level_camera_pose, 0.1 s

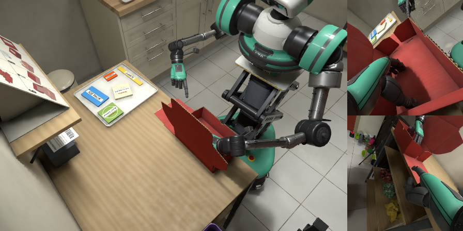R 20 977 902, 3 98 -21, 10 -21 -97, 0, tips 30 83 87, 27 143 97, 5 40 64, -10 38 58, -21 38 54. L 132 948 522, -2 100 0, 68 2 -73, 84, tips 15 3 124, 21 -96 125, 4 -96 126, -12 -96 121, -28 -97 106. Base. Camera 1785, -2 80 60, 100 3 0
R505744475503598479510479403000t500500500i500500500m500500500r500500500l500500500 L533737380498600500568502427084t500500500i500500500m500500500r500500500l500500500 B500500500

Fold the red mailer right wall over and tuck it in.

R505747476503598478507478403000m500500501l501500500 L533740380499600500568501427069t500495501i500501500m499506500
